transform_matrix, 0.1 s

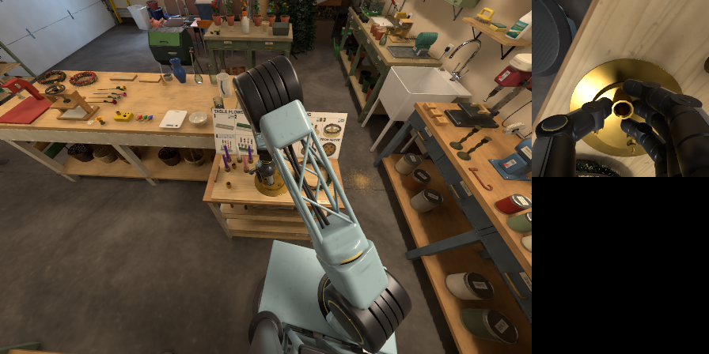R 575 356 82, 0 1 -100, 75 66 0, 22, tips 0 -21 175, 30 11 175, 0 25 179, -30 12 176. Camera 10 220 965, 55 13 -83, 23 -97 0
matrix: -0.662 0.749 0.000 0.575 0.749 0.662 0.006 0.356 0.005 0.004 -1.000 0.082; gripper: 0.022; thumb: 0.000 -0.021 0.175; index: 0.030 0.011 0.175; middle: 0.000 0.025 0.179; ring: -0.030 0.012 0.176

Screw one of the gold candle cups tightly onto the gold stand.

matrix: -0.242 0.970 0.002 0.574 0.970 0.242 -0.003 0.358 -0.004 0.002 -1.000 0.082; gripper: 0.007; thumb: 0.000 -0.010 0.171; index: 0.030 0.012 0.176; middle: 0.000 0.009 0.174; ring: -0.030 0.013 0.176
